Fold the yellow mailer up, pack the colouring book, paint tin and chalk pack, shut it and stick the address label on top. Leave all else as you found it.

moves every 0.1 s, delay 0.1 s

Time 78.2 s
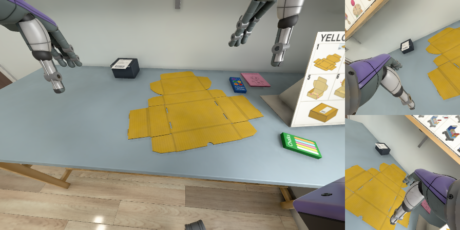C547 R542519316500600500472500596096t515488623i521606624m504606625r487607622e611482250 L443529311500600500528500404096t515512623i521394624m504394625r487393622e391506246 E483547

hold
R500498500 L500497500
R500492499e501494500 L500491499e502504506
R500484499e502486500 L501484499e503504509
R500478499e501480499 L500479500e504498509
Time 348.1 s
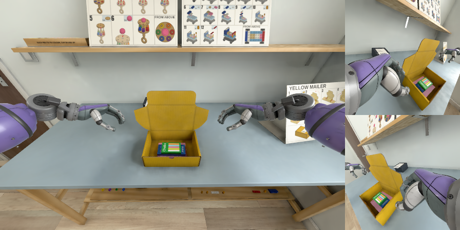C535 R555576344426564477467495594037t515521624i521573626m504574625r487574622e616547259 L443576344574564478468504405039t515480624i521426625m504426625r488426622e384546258 E500536

R485496535495513505500t500502500i500497500m500497500 L515497535495487495500t500497500i500504500m500504500
R476494530497513502500t500503500i500497500m500499500r500496500 L524495530498487498500t500498500i500501500m500501500r500504500
R474496517499510501500t500500501i500499500m500498500 L526496517500490499500t500501500i500500501m500501500
R476497506501506500500t500504500i500495500m500495500r500495500 L524497505500494500500t500497500i500503500m500504500r500505500
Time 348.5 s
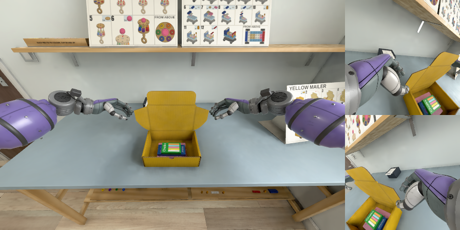C535 R547574358419557487485501599030t515525624i521569625m504571625r487569622e609548268 L451574358581557488485500401033t515476624i521429625m504428625r487431622e390548267 E500536

R478499499501504500500 L522499500500496500500i500505500e499494500
R480499499500504500500t500505500i500495500m500495500r500496500 L520499499501496500500i500506500m500504500r500505500
R489500500500503500500t500501500i500499500m499500500 L511500500501497500500t500497500i500505500m500504500
R496500500500502500500t500505499i500497500m500499500r500496500 L504500500500498500500i500505500m500504500r500504500
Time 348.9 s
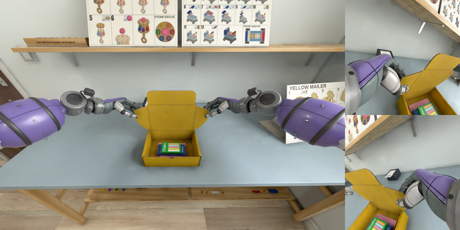C535 R538574359418557492491500600020t515530624i521564625m504565625r487564622e609546269 L460574359582557493491500400025t515473624i521434625m504433625r487436622e391546269 E500536

R500501499500503500500t500501500i500498500m500498500 L501500500500498500500t500497500i500504500m500504500
R500500499t500504500i500495500m500495500r500496500 L500500499500497500500t500497500i500505500m500505500r500503500
R500500500500502500500m500495500 L499500499500497500500t500497500m500504500
R500500500500502500500t500504500i500495500m500495500r500496500 L500500500500498500500t500497500i500504500m500505500r500504500
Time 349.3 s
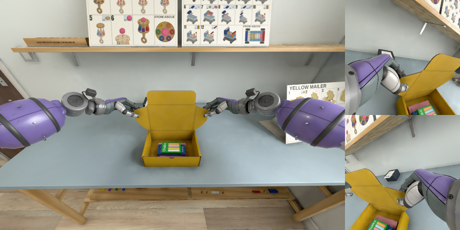C535 R538574359418557495494500600013t515533624i521560625m504562625r487560622e609546269 L460574359582557496495500400016t515470624i521440625m504439625r487440622e390545268 E500536

R500500500500502500500t499504500m500495500 L500500500500498500500t500497500i500503500m500504500
R500500500500503500500t500503499i500498499m500499499r500495500 L500500499500498500500t500497500i500505500m500505500r500505500
R500500499500503500500t500501500i500498500m500498500r500497500 L500500499500498500500t500497500i500506500m500505500r500506500
R500500499500503500500t500503500i500496500m500496500r500495500e503494497 L500500500500497500500t500497501i500506500m500505500r500505500
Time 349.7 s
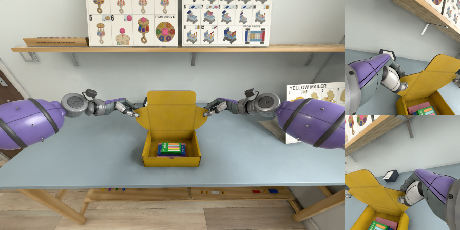C535 R538574359418557499499500600005t515537624i521556625m504558625r487555622e610545268 L460574359582557499498500400007t515466624i521445626m504444625r487445622e389544267 E500536

R499501497500508499500e506486495 L501501497500491501500t500496500m500504500
R499501494500513499500t500502500i500495500m500495500r500498499 L501501493500486501500t500495500
R498500491500514500500i500499500m501500500r500498499 L502500491500486500500t500497499i500504499m500501500r500503500
R497500491500513501500t501508497i500497498m500500499r501497499 L503500492499488499500t500492498i500507498m500502499r501503499
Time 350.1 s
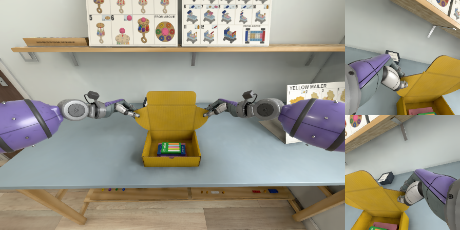C535 R538574358419558510513500599001t515537625i521552626m504553625r487553622e613539266 L460574357581558511514500401001t515464625i521449626m504448626r487448622e387539265 E500536

R496501492499513501500t501513495i500495497m500498498 L504500492499487499500t501487496i499509497m500504498r501504498
R496500492499515500500t502514495i500493497r501496498 L505500492500485500500t502485495i499508497r501505498
R496499492500516500500m500497499r501495498 L505500492500484500500r501504498
R495499493501515501500 L506500493500486499500
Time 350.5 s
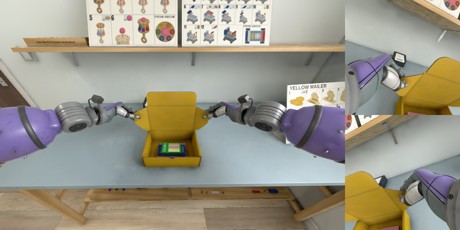C535 R537574354423558527533500594000t515539624i521552625m504554624r487554623e615540262 L461574354577558527534500406000t515463624i521451625m504449625r487448622e385539261 E500536

R493500494500514501500 L507500493500487499500m501503498
R492500493500513501500 L508500493500487500500
R491500493500512501500 L508500493500487500500
R491500493500513501500 L509500493500487499500i499509496r500502499
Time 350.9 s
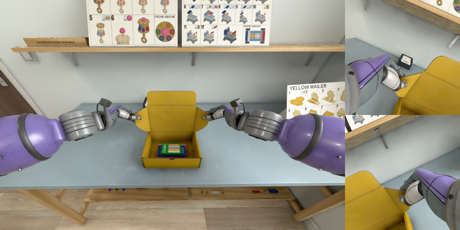C535 R536574352430557543552500585000t515540624i522553625m504553625r488553622e614545261 L462574351569558543552500415000t515462624i521449626m505449625r488450621e385544260 E500536

R490500492499513500500 L511500493500487499500
R486500491499513500500i498491496r500498499 L514501491500487500500
R485500492500511500500 L514500492500489500500t502487495i499512495
R487500494500506500500 L513500495500493500500i499511496
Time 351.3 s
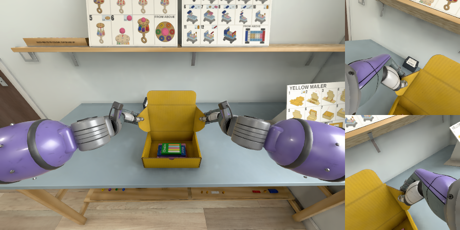C535 R532574349440557555568500574000t515540624i521555626m504553624r488550621e610549266 L466574348560557556568501426000t516462624i522447626m505449624r488451621e389548265 E500536

R489501496500503500500 L511500496499497500500
R490501497499502500500 L511500497499498500500
R490501497499500500500t500506498i500494498m500499500 L510500497500500500500t500493498i499507498m500501500
R492500498499497501500t499500500i500499500m500499500 L508500498500503500500t499500500i500501500m500501500
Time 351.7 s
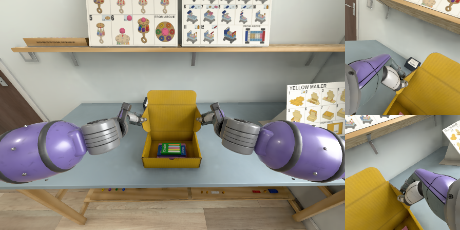C535 R529573347444557559572499569001t517540624i520557626m504553625r488550621e606552270 L469573347556557560573501431000t518462624i522445627m505450624r488451621e392551269 E500536

R493501498499495501500t499499500i500499499m500500499r500501500 L507500498499505500500t499501500i500501500m500499500r500499500
R495501498499495500500t499499500i500499499m500501499r500502500 L506499498499505499500t498501499i501498500m500499499r500498500
R496500498499495500500t499501499i500497499m500499499r500501500 L505500498499505500500t499497499i500503499m500500499r500499500
R496500498500495500500t499501499i500497499m500499499r500502500 L503500498500505500500t499497500i500504499r500499500
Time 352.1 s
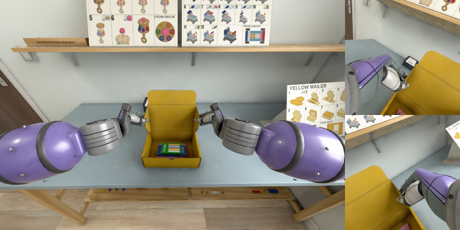C535 R528573346441557556569500573007t517536625i520561627m504556625r488551621e607551270 L470573346559557557569500428007t518467625i523441628m505448624r488450621e392551269 E500536

R495500498500494500500t499496499i500501499m500505500r500508500 L504499498500507500500t499501499i501497499m500494500r500494500e496494496
R494500498499492500500t498492500i501504499m500510500 L506500498499509500500t497507499i500490497m500488501r500486501
R495501498499490500500t498494500i501499498m501507501r500509501 L506500499499510500500t497501498i499497495m500494501r500492501
R495501499500490500500t499492500i502501498m501507501r500510501 L505500499500510500500t497505499i499494495m500492501r500491501
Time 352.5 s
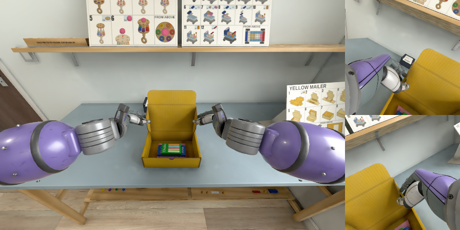C535 R526573345436557551562500579020t515530624i519568626m503563625r488559621e608551268 L472573345564557550562500421020t516471624i523433626m505440625r488440621e390549267 E500536

R495500498500490500500t500495500i502500498r500509500e504493496 L505500498500509500500t499504500i499497497r500494500
R495500498500491500500t500495500i502501498m500506500r500507500 L504500498500509500500t500508500i499494498m500491500r500491500
R496500498500491500500t500496500i502501499m500505500r500505500 L504500499500509500500t500507501i499495500m500492500r500492500
R496500499500491500500i501502500m500505500r500505500 L504500499500508500500r500494500
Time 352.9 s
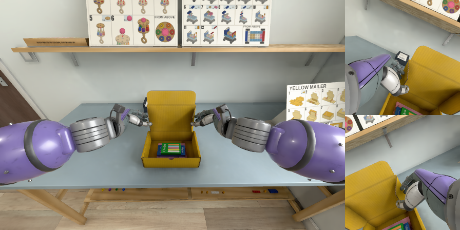C535 R524573344429557541550500586031t515524624i521571624m504569625r488569621e611548266 L474573344571557541551500414034t515477624i520425622m505432625r488431622e388548265 E500536

R497500499499492500500t500495500i501504500m500505500r500506500 L503501498500508500500t500504500i500497501m499494500r500494500
R499500498499491500500 L501501498500509500500t500501500i500499501
R505500498500490500500i500502500 L495501498500510500500t500501500i501501502r500498500
R514501499500491500500i500500501 L487501499499510500500i501503502m500499500
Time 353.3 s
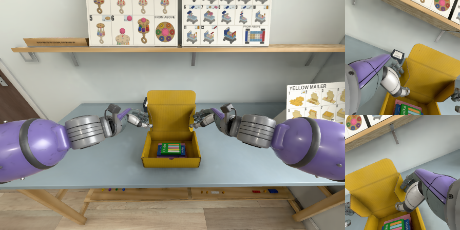C535 R523573343424558531538500592041t515519624i522576624m504575625r488575622e612547264 L475573343575557532539500408044t515481624i520420624m504425625r488424622e387546263 E500536

R523501503500493500500 L477500503500507500500i501504501
R531500509i499500501 L469499509500503500500
R527499509 L473500509500501500500i500503500
R513499505i499499500 L487500505i500501500
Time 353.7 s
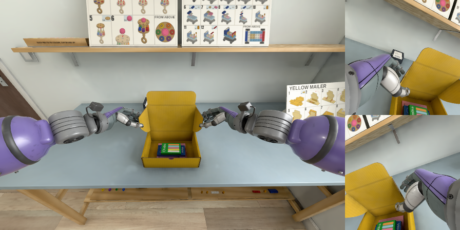C535 R534573344422557525531500595042t515518624i521576625m504575625r488576622e617543257 L464573344578557526531500405043t515482624i521424625m504425625r488424622e382542256 E500536

hold
R500501500
L500500500
R506494498500500499500 L493495500500501501500
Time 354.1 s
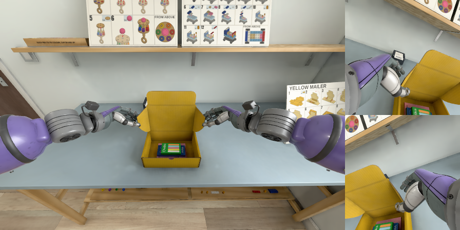C535 R535573345422557525531500595042t515518624i521575625m504575625r488576622e618542256 L463573345578557526531500405042t515482624i521425625m504425625r488424622e382542255 E500536

R517484494500499496500 L480487500501502503500
R518477493500498492500 L477484500502505506500t500501500i500498500m500498500r500498500e493482488
R509477496500497488500e503482497 L484487500502508509500
R499480499500496485500 L491491502503510511500t500503500i500497500m500497500r500497500
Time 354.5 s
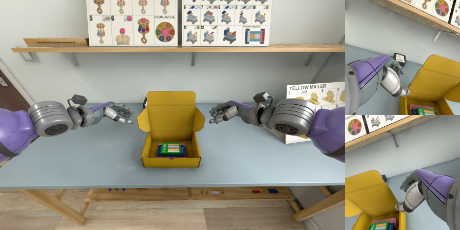C535 R541566343427564524529497596042t515518624i521575625m504575625r488576622e620538253 L455568345575562522526504403044t515482624i521424625m504424625r488423622e380537252 E500536

R494480501500496482500 L494495502504512512500
R493480501499496481500m500501500 L497496502504512512500t500503500i500498500m500498500r500497500
R493480501499496482500 L497495501504512513500r500498500
R492480501500495482500 L498495501504513513500t500503500i500497500m500498500r500497500
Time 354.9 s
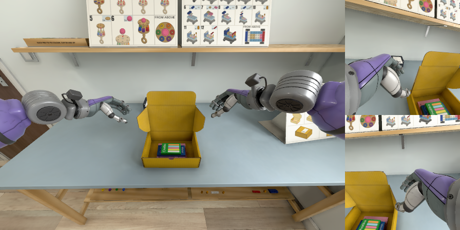C535 R540558343445581519521491597042t515518624i521575625m504575625r488576622e618532258 L453567345566574514507512401049t515485624i521421625m504421625r488420622e380534252 E500536

R492481501500495482500 L498496501503512513500
R489481503500496482500t500499500i500501500r500501500e483479522 L497496501504512513500t500503500i500497500m500497500r500498500e502498505
R485482506500497483500 L497495501504512513500e502496505
R477482510500496483500 L497496501504512513500t501503500i500498500m500497500r500497500e504495508
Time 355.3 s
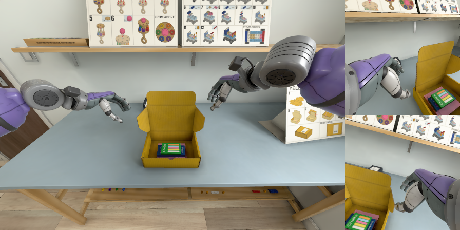C535 R536550344467593516512487598043t515518624i521576625m504576625r488576622e611524267 L451565345553585507486517403055t514488624i521418625m504418625r487418622e381532255 E500536

R468481516499496484500 L497496501504512513500i500498500r500498500e504494508
R460482521499497485500 L497496501504512513500t500503500i500497500m500497500r500497500
R455485523500498486500 L497496501504512513500t500502500
R453488522500498489500e444481529 L498496501503509510500
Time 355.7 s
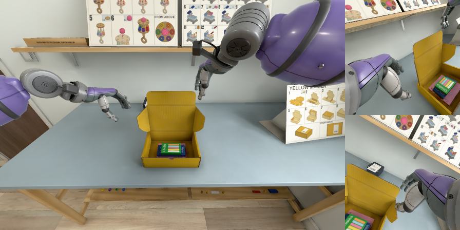C535 R522543351490599514503487599043t515517624i521576625m504576625r488577622e595514281 L449563346536593505465518408061t515491625i521415625m504415625r487415622e383529258 E500536

R454494518500499493500e449486521 L499499500501504504500
R457500513501499495500t500502500i500499500m500499500r500498500e455492516
R466507508t501507500i500497500m500498500e468499511
R478513505t500504500i500496500m500496500r500496500
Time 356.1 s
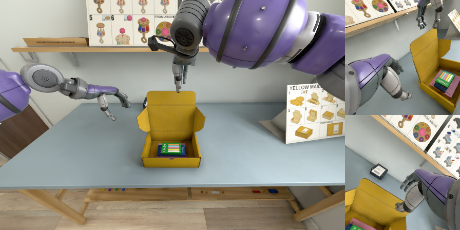C535 R504541358500599513500487599042t515519624i521576625m504575625r488576622e572508292 L449563346531595504458517411062t515492625i521415625m504414625r487414622e384529260 E500536

R489519502t500505500
R496517500t500500501
R499509498t500501500i500499500r500497500
R501503498t500507498i500495499m500497499r500495500
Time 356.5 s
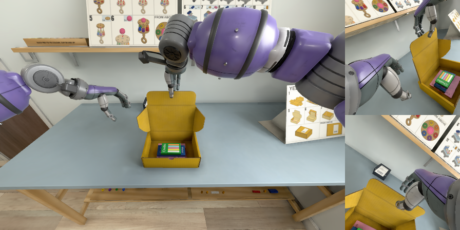C535 R499548359500599514500486599034t515523625i521572625m504572625r488572621e567511294 L449563346531595504458517411062t515492625i521415625m504414625r487414622e384529260 E500536

R501501498t500504500i500496500m500495500
R500501498t500503500i500496500m500495500r500495500
R500502498t500501501i500497501m500496501
R500502498t500503500i500496500m500495500r500496500
